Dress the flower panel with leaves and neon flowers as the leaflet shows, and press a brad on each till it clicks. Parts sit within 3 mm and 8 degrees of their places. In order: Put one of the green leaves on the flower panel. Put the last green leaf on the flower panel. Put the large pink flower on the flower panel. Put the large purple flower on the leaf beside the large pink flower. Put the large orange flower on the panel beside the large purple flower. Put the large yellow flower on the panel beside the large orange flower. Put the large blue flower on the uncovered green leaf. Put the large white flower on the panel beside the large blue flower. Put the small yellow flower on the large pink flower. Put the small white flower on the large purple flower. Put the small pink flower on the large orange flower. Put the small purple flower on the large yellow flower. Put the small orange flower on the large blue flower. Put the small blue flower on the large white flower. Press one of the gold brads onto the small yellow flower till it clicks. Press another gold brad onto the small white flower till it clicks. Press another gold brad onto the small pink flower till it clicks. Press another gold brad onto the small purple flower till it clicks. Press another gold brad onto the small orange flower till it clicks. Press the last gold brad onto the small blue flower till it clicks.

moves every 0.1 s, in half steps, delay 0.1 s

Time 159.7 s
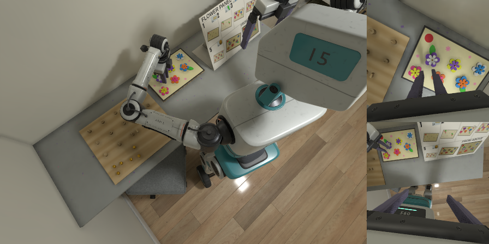C570 R567640384499600500590500543128e631608400 L466718387499600501525500597026e441668314

L458500398
L458502398
L458502398
L460500399
L460500399
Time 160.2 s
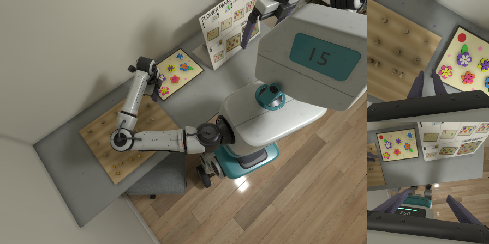C570 R567640384499600500590500543128e631608400 L455718359499600501525500597026e439666284

L458500398
L458500398
L458500398
L460500399
L462502399e556482408
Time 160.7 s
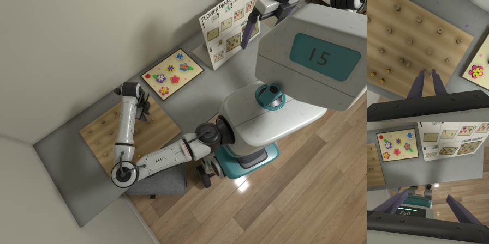C570 R567640384499600500590500543128e631608400 L443718332499600500525500597026e450660254

L460502399e559492416
L459502400e561490428
L464508411e554488443
L471514425e547490455
L480518450e531494472
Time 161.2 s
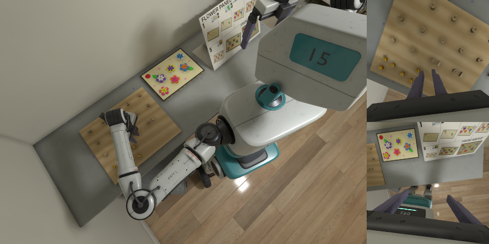C570 R567640384499600500590500543128e631608400 L434719308499600500525500597026e463658238

L490522472e517496485
L496514490e507498494
Le501502498
hold
hold
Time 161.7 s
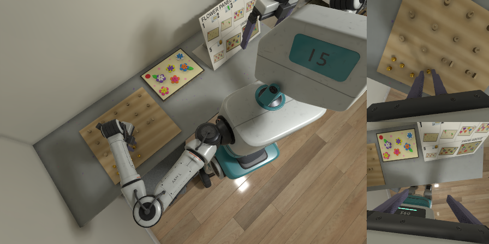C570 R567640384500600500590500543128e631608399 L431723300499600500525500597026e467657234

hold
hold
L501514503
L503526503
L504524502
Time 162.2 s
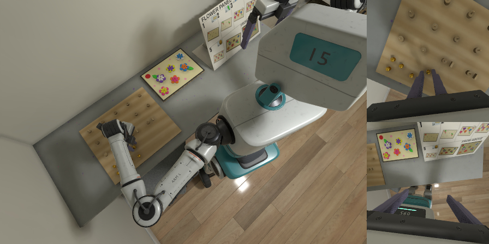C570 R567640384499600500590500543128e631608400 L431725301499600500525501597026e467657235

L502518501
L500510500
L500504500
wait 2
L500500500500500500481
hold
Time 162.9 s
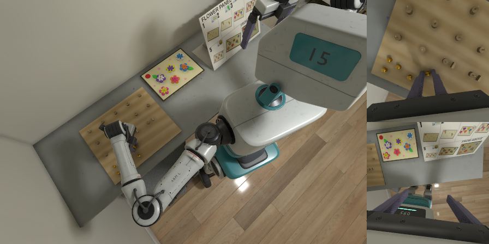C570 R567640384499600500590500543128e631608400 L432728301499600500525501597026e467657235

hold
hold
hold
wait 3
L500480500
L503462503
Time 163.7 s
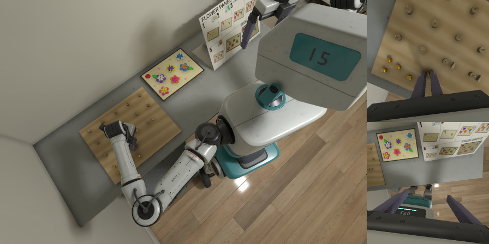C570 R567640384499600500590500543128e631608400 L432728301499600500525501597014e467657235

L510454522500508500500
L519456547500518500500
L530470573500522500500
L538488590501522498500
L542496596501522498500
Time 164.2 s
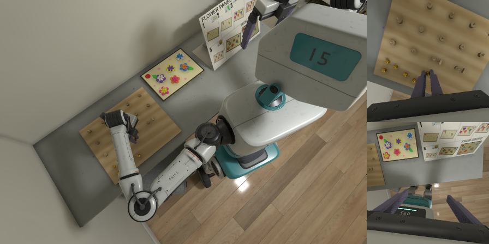C570 R567640384499600500590500543128e631608400 L436718310499600500535500594014e461657240

L542498596500522500500
L542498596500522500500
L540500597501522498500
L538500596503522499500
L537500598502522501500
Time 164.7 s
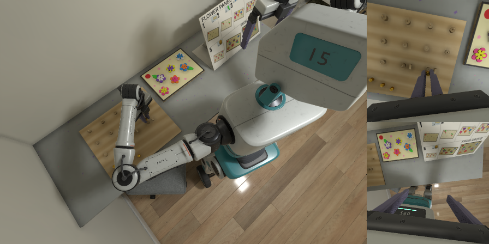C570 R567640384499600500590500543128e631608399 L448717339500600500556501583014e443663268

L540500597502522501500
L541502598502522501500e480512604
L542502596502522501500
L543500594500522500500
L538504585500520500500
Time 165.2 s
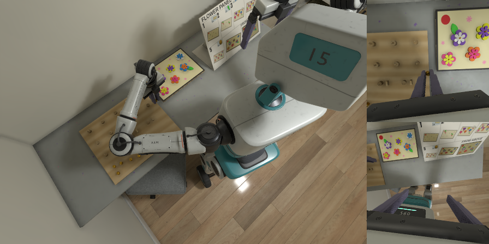C570 R567640384500600500590500543128e631608399 L458717363499600500570501571014e439667292

L530508573502520501500
L520512550503516499500
L512514529503510499500
L505514513502506501500
L502512505
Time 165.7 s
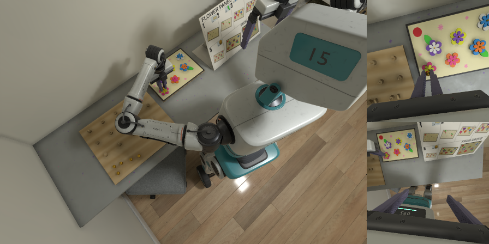C570 R567640384500600500590500543128e631608399 L466720380499600500581500559014e441669311

hold
hold
hold
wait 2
L500504500
L500506500
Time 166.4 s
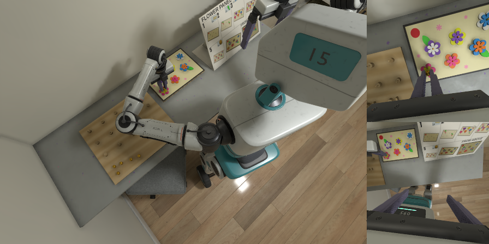C570 R567640384499600500590500543128e631608400 L466721380499600501581500558014e441670311

L501508498
L501508498
L500508500
L499506502
L500506500
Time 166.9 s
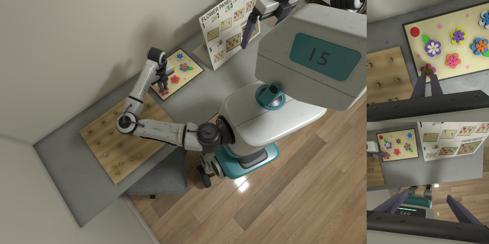C570 R567640384499600500590500543128e631608400 L466723380499600501581500558014e441671311

L500508500
hold
hold
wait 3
L500504500
L500508500
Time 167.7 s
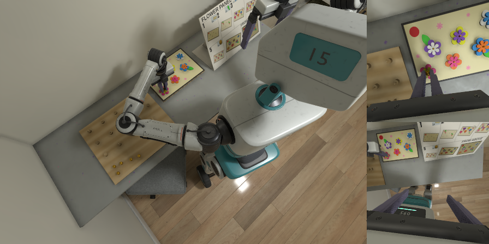C570 R567640384499600500590500543128e631608400 L466724380499600501581500558014e441671310

L500514500
L500516500
L499516497
hold
L498508499
L500502500
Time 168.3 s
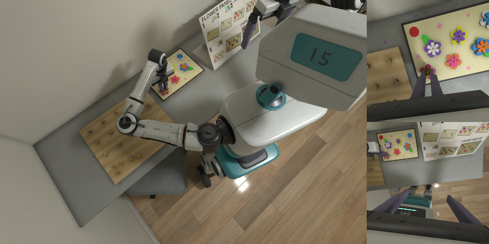C570 R567640384499600500590500543128e631608400 L466725380499600501581500558014e441671310

hold
L500500500
hold
hold
L500500500500500500509
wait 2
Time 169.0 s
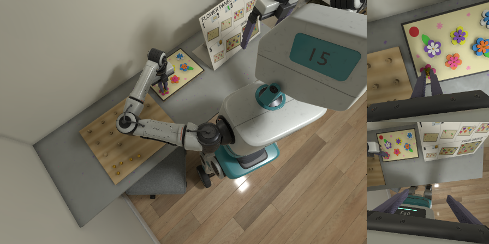C570 R567640384499600500590500543128e631608400 L466725380499600501581500558014e441671311

L500498500500500500509
L500498500500500500509
L500498500500500500509
hold
L500498500500500500509
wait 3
L498496499
hold
L501494498
L501494498500500500509
hold
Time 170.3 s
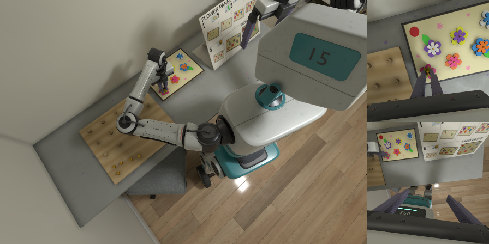C570 R567640384499600500590500543128e631608400 L466724380499600501581500558015e441671311

hold
L500498500
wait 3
L500498500500500500514
L500498500500500500511
hold
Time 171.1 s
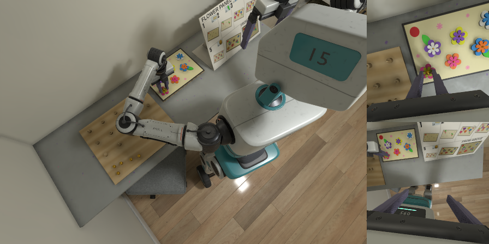C570 R567640384499600500590500543128e631608400 L466723380499600501581500558029e441671311

hold
hold
hold
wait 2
L500484500
L498466495500498500500
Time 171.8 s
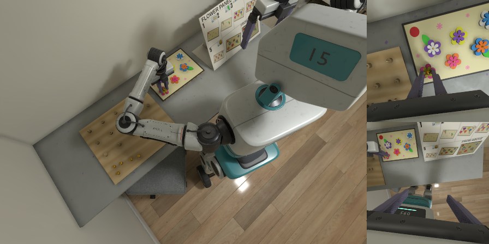C570 R567640384499600500590500543128e631608400 L466723380499600500581500558026e441670311

L491464470500492500500
L485472442500484500500
L478484419500480500500
L472494408498480499500
L469500403498480499500
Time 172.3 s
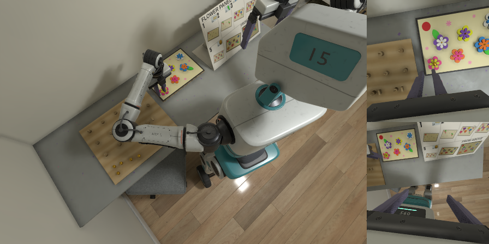C570 R567640384499600500590500543128e631608400 L463716369499600501575500566026e439668300

L469500403498480499500
L471500403498480499500
L469500403500482500500
L469500403498482499500
L471500403498480499500
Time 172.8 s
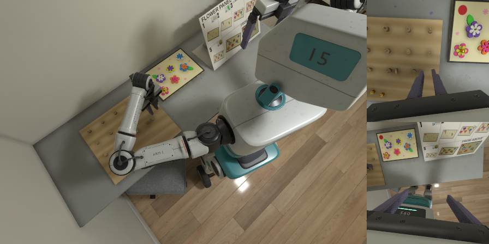C570 R567640384499600500590500543128e631608400 L454716343499600501561500579026e443664269

L471500403498480499500e554480401
L469500403498480499500e561490406
L471500403500480500500e569490414
L472502401500480500500
L472502401498482499500
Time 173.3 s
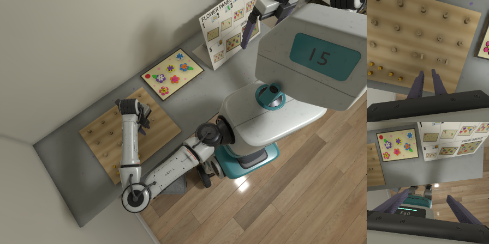C570 R567640384499600500590500543128e631608400 L446716316499600501545499589026e459659242

L470504405498482499500
L473514415497480501500
L477524430497480501500
L487528458497486501500
L493524480500490500500e515506491
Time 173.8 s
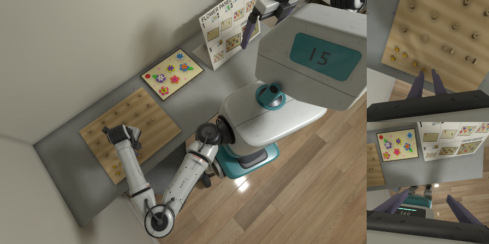C570 R567640384499600500590500543128e631608400 L439719292500600500529500596026e477656228

L499514493
hold
hold
L499500502
hold
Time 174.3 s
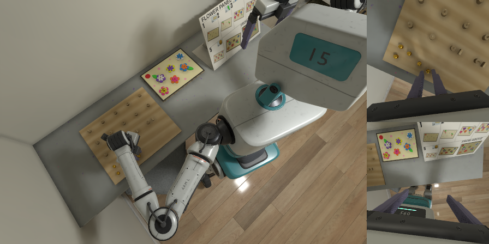C570 R567640384499600500590500543128e631608400 L438723290500600500524500597026e479657226

hold
hold
L500514500
L500526500
L500524500
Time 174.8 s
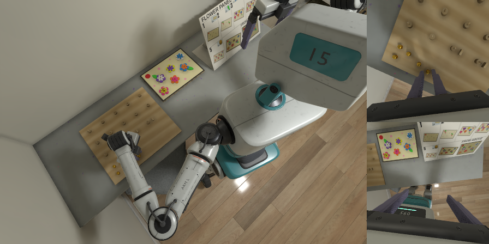C570 R567640384499600500590500543128e631608400 L438725290500600500524500597026e479657227

L502518501
L502510501
L500504500
hold
L500502500499500502482
hold
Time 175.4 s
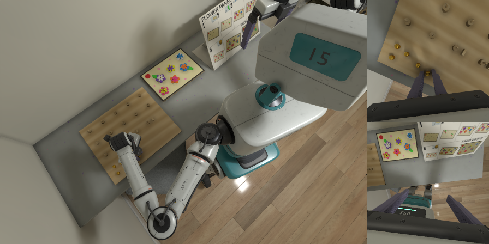C570 R567640384499600500590500543128e631608400 L438728290500600500524500597026e479657227

hold
hold
hold
hold
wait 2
L500480500
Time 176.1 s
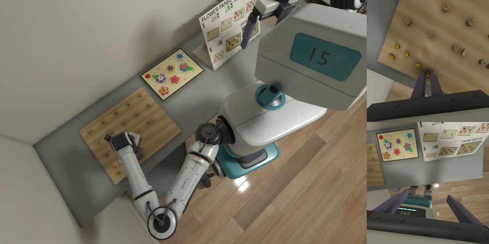C570 R567640384499600500590500543128e631608400 L438728290499600500524500597014e479657227

L500460504
L505452524500508500500e479504513
L510454548501516498500
L514468575499518497500
L518484597498516499500
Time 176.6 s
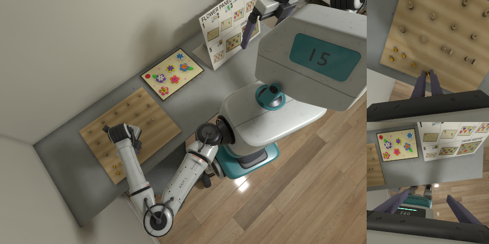C570 R567640384499600500590500543128e631608399 L440718297499600500532500595014e475657229

L522496607500518500500
L522500607502518501500
L520500606503518499500
L520500606503518499500
L520500606502518501500
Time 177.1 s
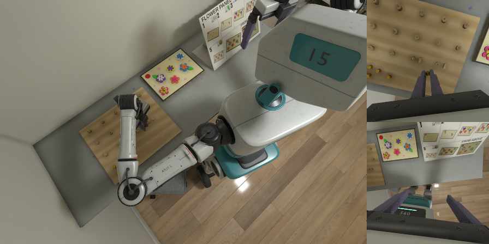C570 R567640384499600500590500543128e631608399 L446717326500600500547500588014e453659249

L520498606502518501500
L519498605500518500500
L519502605500516500500e468518612
L520500606502516501500e479514611
L523498605502518501500e488510606
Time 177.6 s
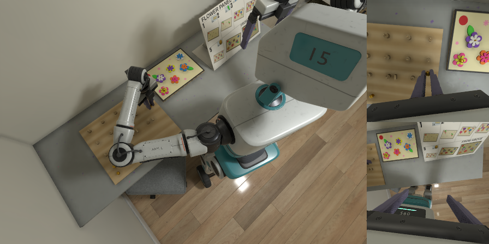C570 R567640384499600500590500543128e631608400 L451716355500600499561501579014e440666280

L523500605502518501500
L520500606502518501500
L520500608502518501500
L519500605502518501500
L516504596504518502500
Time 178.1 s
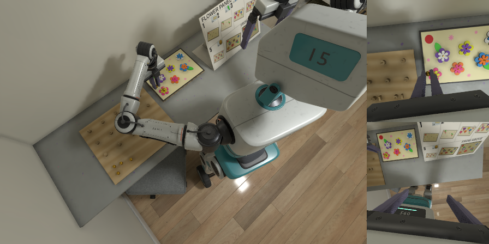C570 R567640384500600500590500543128e631608399 L457716384500600499573501568014e441668311

L514510580504516502500
L510514554502512501500
L504516532502508501500
L501514513
L498510504502502501500
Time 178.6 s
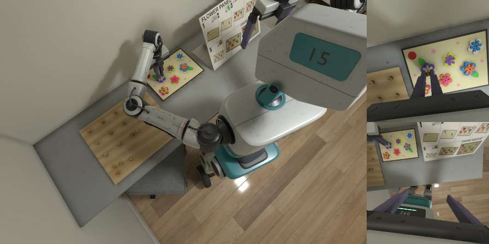C570 R567640384499600500590500543128e631608399 L461719400499600500581500559014e446668328

L498506499
hold
hold
L500500500
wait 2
L500502500
L502506501
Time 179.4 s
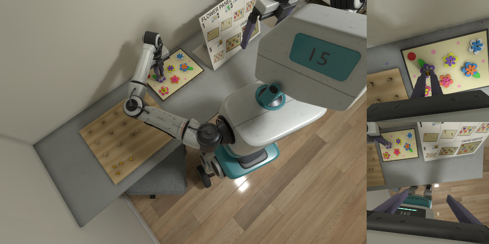C570 R567640384499600500590500543128e631608400 L460721400499600501581500558014e446669327

L502508501
L500508500
L500508500
L500508500
L500506500
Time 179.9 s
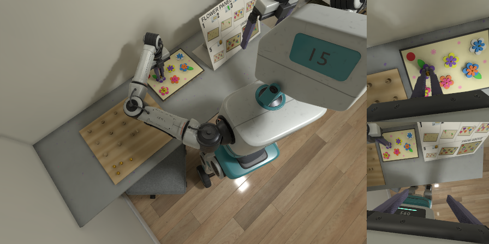C570 R567640384499600500590500543128e631608400 L461722400499600501581500558014e446670327

L501506498
L501504498
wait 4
L501506498
L503510499
L503514499
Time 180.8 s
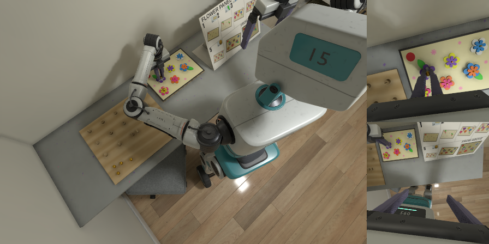C570 R567640384499600500590500543128e631608400 L460723400499600501581500559014e446670327

L501518498
L501518498
L501516498
L501510498
L501504498
L501502498
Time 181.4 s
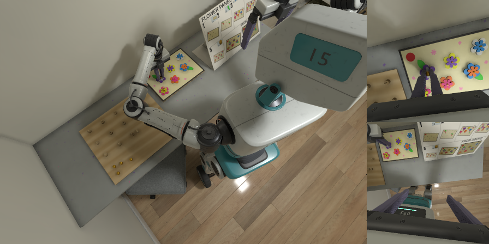C570 R567640384499600500590500543128e631608400 L460724400499600501581500559014e446670327

hold
hold
L501502498498500499509
L501500498
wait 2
L501500498500500500509
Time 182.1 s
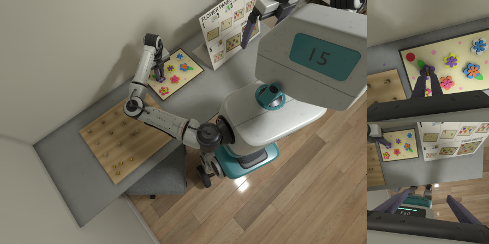C570 R567640384499600500590500543128e631608399 L460724400499600501581500559014e446670327

L501500498500500500509
L501500498500500500509
hold
L501500498498500499509
hold
hold
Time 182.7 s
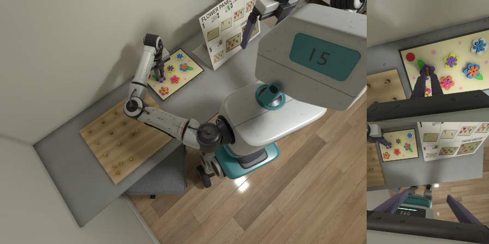C570 R567640384499600500590500543128e631608399 L460724400499600501581500559015e446670327

L501498498
hold
L500496500500500500509
L500494500
hold
L500494500500500500509
hold
L500496500
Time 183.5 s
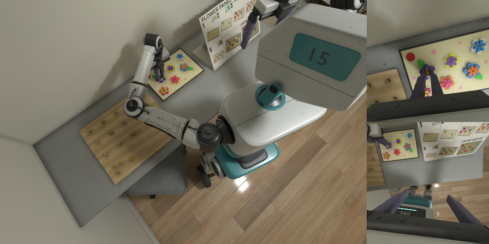C570 R567640384499600500590500543128e631608399 L461723400499600500581500558015e446670327

hold
hold
hold
L500498500500500500514
L500498500500500500511
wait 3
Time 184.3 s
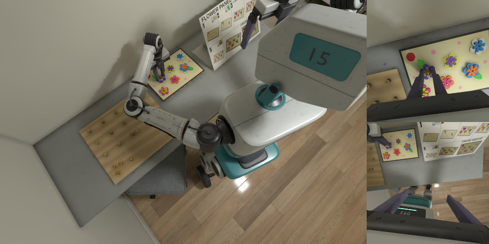C570 R567640384499600500590500543128e631608399 L460723400499600500581500558026e446670328

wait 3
L500484500
L500468496500498500500
L493464471500492500500
L484472441500484500500e476480444
L478484419500480500500e470478418
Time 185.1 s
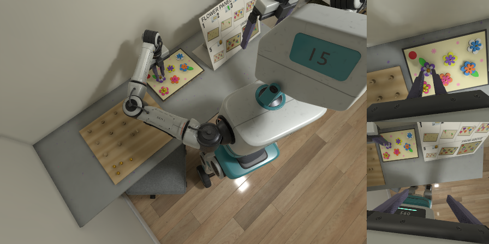C570 R567640384499600500590500543128e631608400 L460717397499600500580501561026e445668326

L475494405500480500500e472488406
L473498400501480498500e478496397
L471500399499480497500
L474500398498480499500
L474500398498480499500
